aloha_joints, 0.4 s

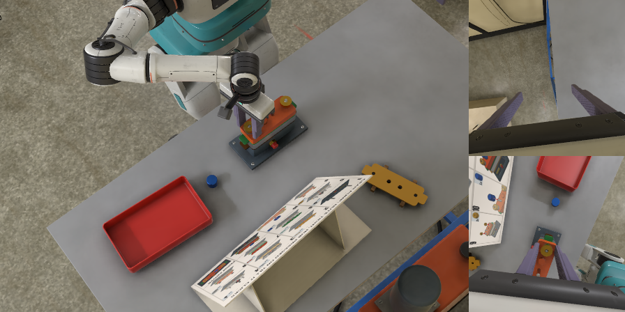R joints 135 45 -122 103 -60 86 131, 433 -234 1043, 0 0 -100, -99 -12 0, 41. L joints -35 134 26 72 129 -86 4, 494 453 1059, 0 0 -100, 0 -100 0, 128. Torso joints 330. Base. Camera 1082 -727 2562, -36 24 -90, 65 76 -6
[-0.612, 2.344, 0.450, 1.254, 2.247, -1.498, 0.067, 1.00, 2.361, 0.780, -2.131, 1.802, -1.045, 1.504, 2.295, 0.32, 0.330, 0.000, 0.000, 0.000]

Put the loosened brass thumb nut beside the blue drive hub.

[-0.613, 2.343, 0.450, 1.255, 2.247, -1.497, 0.067, 1.00, 2.398, 0.761, -2.185, 1.800, -1.016, 1.476, 2.747, 0.32, 0.330, 0.000, 0.000, 0.000]
